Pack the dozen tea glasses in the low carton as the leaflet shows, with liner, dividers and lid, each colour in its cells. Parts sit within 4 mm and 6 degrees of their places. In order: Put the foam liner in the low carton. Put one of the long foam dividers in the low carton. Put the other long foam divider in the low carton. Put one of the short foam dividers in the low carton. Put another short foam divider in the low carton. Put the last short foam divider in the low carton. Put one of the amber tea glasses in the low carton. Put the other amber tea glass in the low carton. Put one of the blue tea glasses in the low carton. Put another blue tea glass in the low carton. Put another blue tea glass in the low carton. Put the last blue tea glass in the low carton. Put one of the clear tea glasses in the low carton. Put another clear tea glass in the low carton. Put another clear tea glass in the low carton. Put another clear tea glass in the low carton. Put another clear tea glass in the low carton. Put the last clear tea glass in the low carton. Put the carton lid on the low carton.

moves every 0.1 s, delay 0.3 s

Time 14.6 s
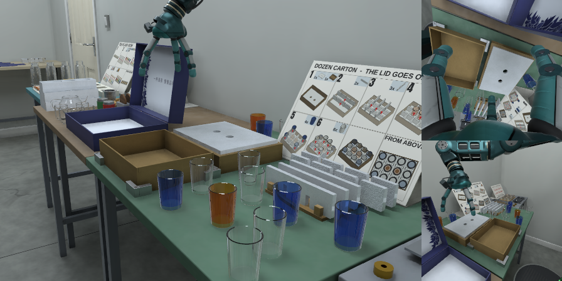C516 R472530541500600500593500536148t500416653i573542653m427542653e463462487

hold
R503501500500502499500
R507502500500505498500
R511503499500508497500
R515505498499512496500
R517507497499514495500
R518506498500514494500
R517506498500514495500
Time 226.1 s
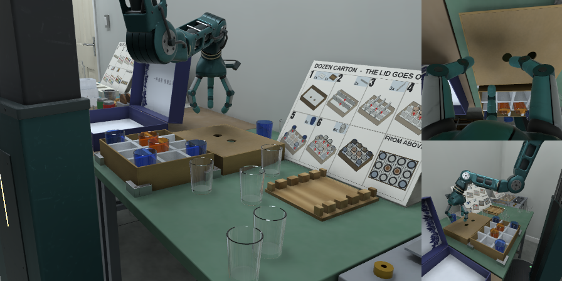C516 R506558544499600500498500400074t500455652i539523652m461523652e472506469

R541499509500510499500
R542499509500510499500
R542500509501509500500
R540501508501509500500
R532504506500507499500
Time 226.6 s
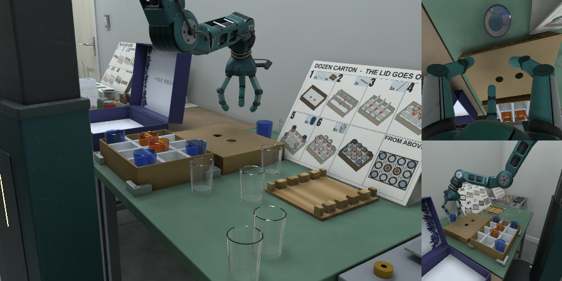C516 R528557548500600500481500402074t500455652i539523652m461523652e484500479

R522508505500505499500
R511511502
R503511500
R499507500
R500502500
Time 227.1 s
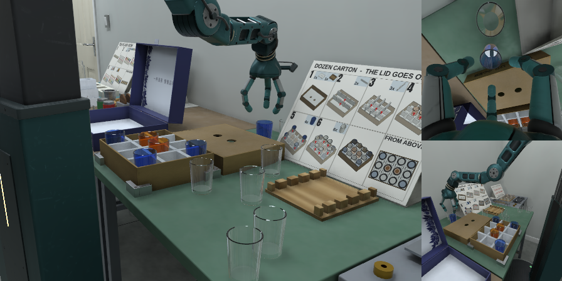C516 R543561551500600500470500405074t500455652i539523652m461523652e494493486

R500500500
hold
hold
R500503501
R501506501
R502509502
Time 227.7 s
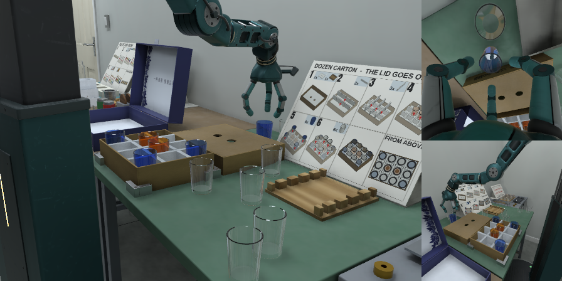C516 R543562551500600500470500405074t500455652i539523652m461523652e494493486

R502511502
R501512501
R500512500
R500510500
R500509500
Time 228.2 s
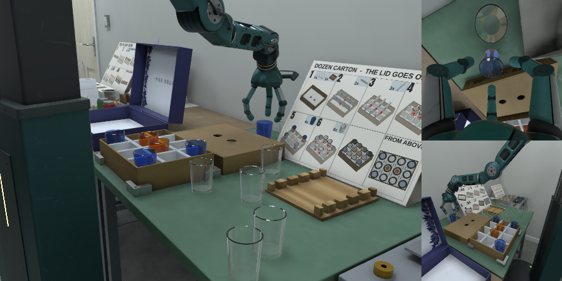C516 R544568551500600500470500405074t500455652i539523652m461523652e496491488

R500507501
R500505501
hold
hold
hold
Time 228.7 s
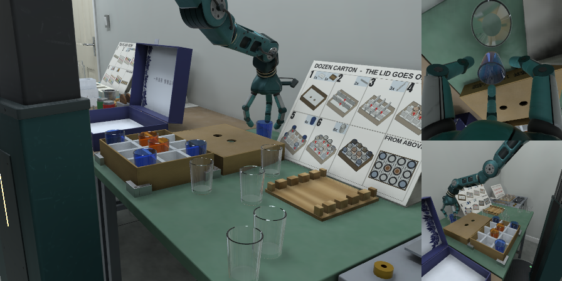C516 R544572552500600500470500405074t500455652i539523652m461523652e497489490

hold
Rt500506500i495497500m505497500
Rt500511500i490495500m509495500
Rt500512500i490494500m510494500
Rt500512500i490494500m510494500
Rt500502499i497498499m503498499
Rt500504498i494497498m506497498
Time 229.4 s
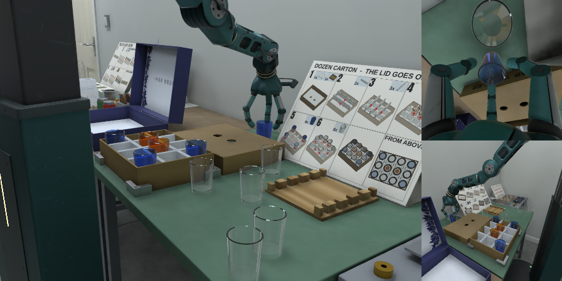C516 R544572552500600500470500405056t500464652i531518652m468518652e497489490

Rt500507497i490495496m509495496
R500500500m509495497
hold
hold
R500496500
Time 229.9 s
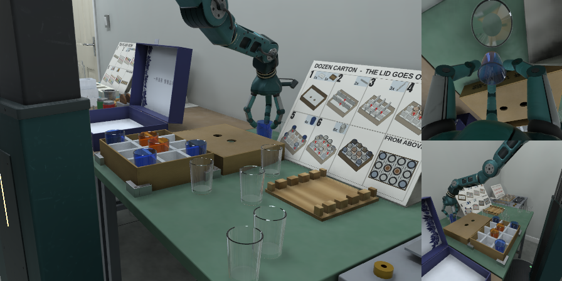C516 R544572552500600500470500405048t500468652i528516652m471517651e497489490

R500491500
R499485500
R499479500
R499470499
R499463499
R493466497500499500500
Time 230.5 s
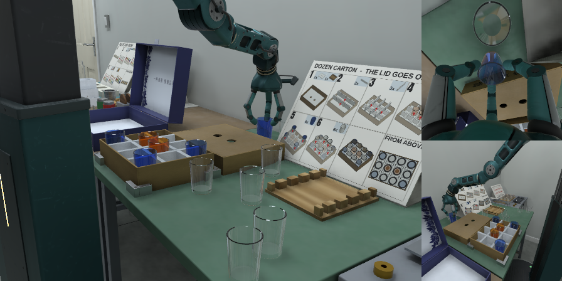C516 R544568552500600500470500405048t500468652i528516652m471517651e495491487

R486474495500497500500
R474485491499495500500
R465493489499493500500
R460498487500491501500
R459499487500491501500
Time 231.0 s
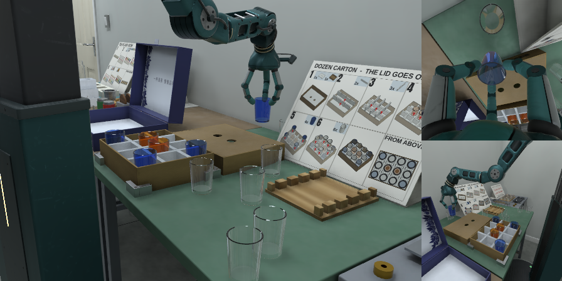C516 R539552550501600501473501404048t500468652i528516652m471517651e489497482

R460500488499491500500
R461500488499491500500
R461500487500491501500
R460499487500491501500
R459500486500491501500
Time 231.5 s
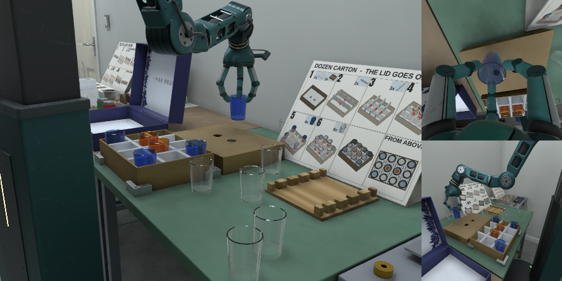C516 R518550543501600500488501401048t500468652i528516652m471517651e476505472

R459500487500492501500
R459501487500492500500
R459501487500491500500
R459500486499491501500
R460499487499491501500
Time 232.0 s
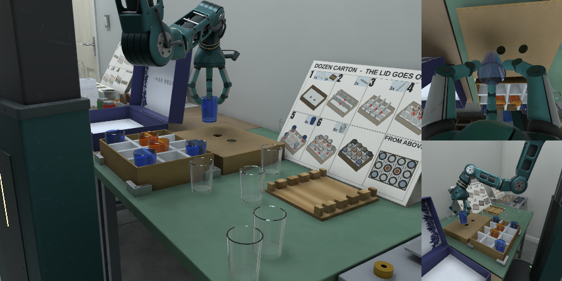C516 R496550536501600501505501400048t500468652i528516652m471516651e465509460

R461500488500491501500
R463501489500492501500
R468502490500493500500
R475505492500494500500
R486509495
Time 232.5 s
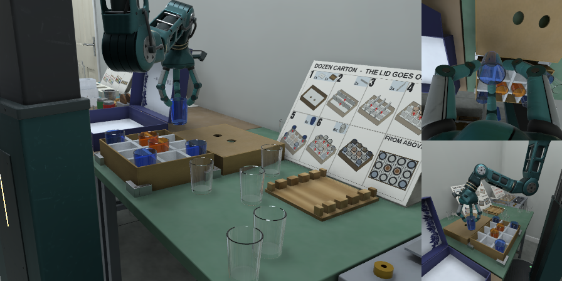C516 R474551529501600501521501402048t500468652i528516652m471516651e459510450

R495510498i492494497m508494497
R500507499500500501500i492494497m508494497
Ri492494497m508494497
Ri492494497m508494497
Ri492494497m508494497
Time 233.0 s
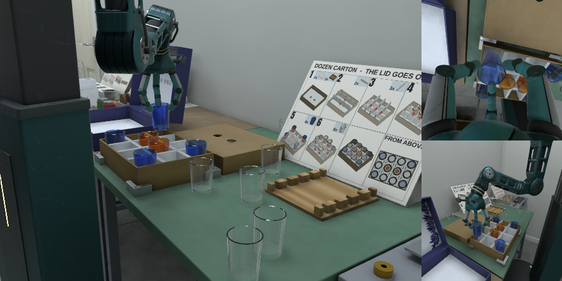C516 R465554526501600501528500404048t500468652i528516652m471516651e459510445

Ri492494497m508494497
R499502500i492494497m508494497
R499504499i492494497m508494497
R499505499i492494497m508494497
R499505499i492494497m508494497
R499506499i492494497m507494497
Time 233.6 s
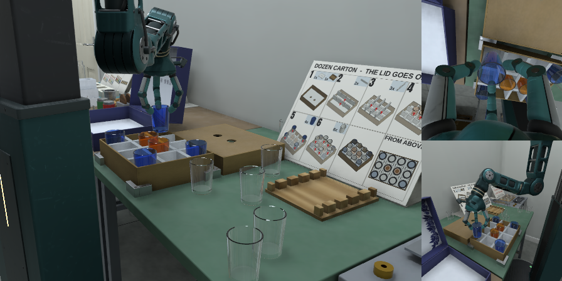C516 R465556526500600501528501404048t500468652i528516651m472516651e458510445

R500506499i492494497m507494497
R500505500i492494497m507494497
R500505500i492494497m507494498
R500505500i492494497m507494498
R500505499i492494497m507493498
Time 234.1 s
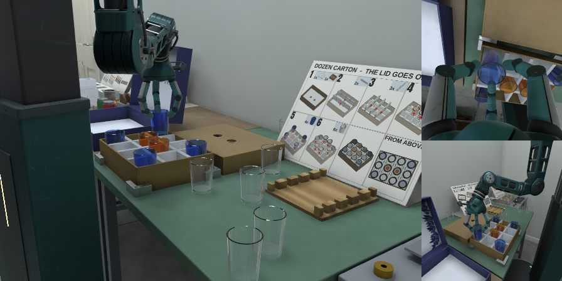C516 R464559526500600501528500404048t500468652i528516651m472516651e458510444

R500505499i493494497m508493497
R500505499i493494497m507493497
R500506500i493494497m507493497
R500506500i493494497m507493497
R500506500i493494497m507493497
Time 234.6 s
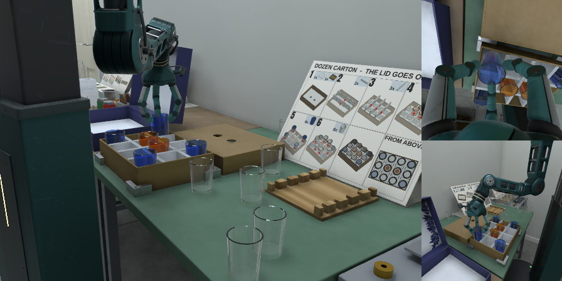C516 R464562526500600501528500404048t500468652i528516651m472516651e458510444

R500505500i493494497m507493497
R500505500i493494497m507493497
R500505500i493494498m507493498
R500505500i493494498m507493498
R501505500i493494497m507493497
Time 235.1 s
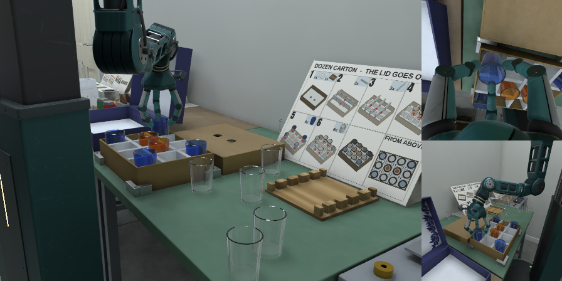C516 R465565526500600501528501404048t500468652i528516651m472516651e458510443

R501505500i493493497m507493497
R500505500i493493497m507493497
R500505500i493494497m507493497
R500505500i493493497m507493497
R500503500i493493497m507493497
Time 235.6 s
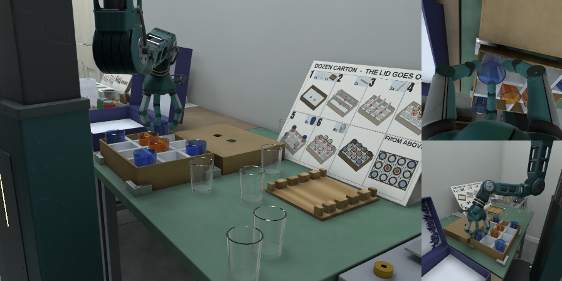C516 R465568526500600500528500404048t500468652i528516651m472516652e458510443

R500500500i493493498m507493498
Ri493493498m507493498
Ri493493498m507493498
Ri493493497m507493497
Ri493493497m507493497
Ri493493497m507493497
Ri494494498m506493498
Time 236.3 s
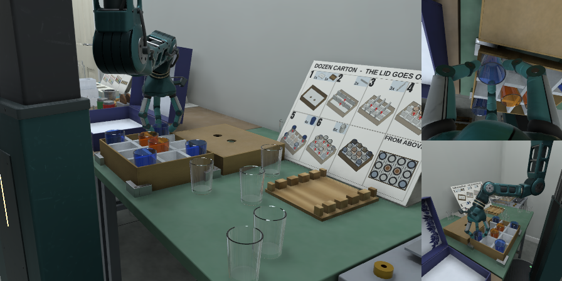C516 R465569526500600501528501404051t500467652i529517652m470517652e458510443

Rt500503499i497497499m503497499
Rt500499500i501500500m499500500
hold
Rt500498500i501501500m499501500
Rt500498500i502501500m498501500
Rt500498500
hold
Rt500498500i502501500
Rm499501500
R500499500m499501501
R500498500t500499501
R500497500i501500501
R500494500
R500490500
R499486500
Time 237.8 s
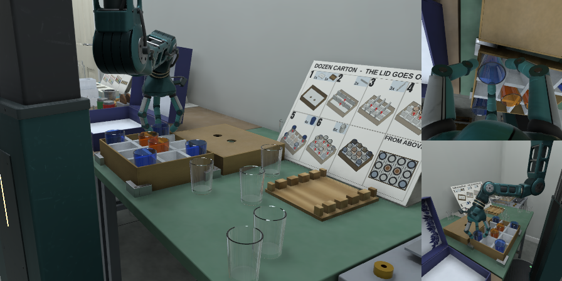C516 R465568526500600501528501404058t500463652i532518652m467519653e458510443

R499484500
R500483500
R500483500
R500488500
R500495500
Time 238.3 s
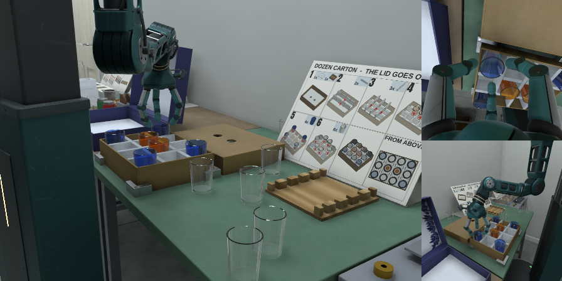C516 R464562526500600501528501404059t500462653i533519653m467519653e458510444

hold
hold
R509500504500502499500t500497500i503502500m497502500
R519499508500505499500
R529498513501508498500
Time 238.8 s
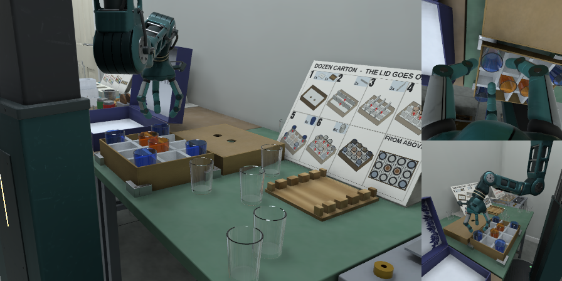C516 R464558526500600501528501404059t500462653i533519653m467519653e458510444

R535498516502510498500
R539498517502511497500
R540497517501511497500
R540495517501511497500
R540495517502511497500
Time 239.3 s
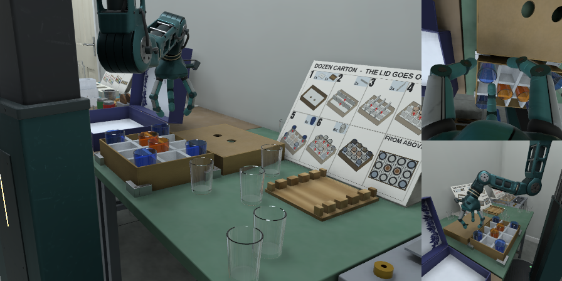C516 R478557532503600502515502401065t500460653i536521653m465520653e460510452

R541496516502511497500
R541498516501511497500
R540498516501511497500
R539497516502511497500
R540497515502511497500
